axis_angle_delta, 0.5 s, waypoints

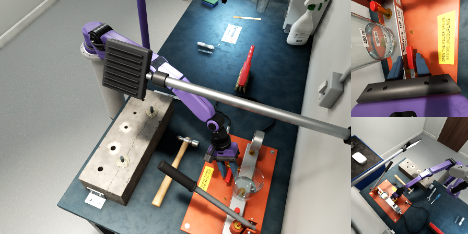R 322 722 65, 31 44 -84, 5 -89 -45, 34. Camera 774 696 983, -54 -22 -81, -38 93 0

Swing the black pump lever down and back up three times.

position: 0.9 -3.9 6.8; rotation: -0.67 -0.73 -0.14 10.1
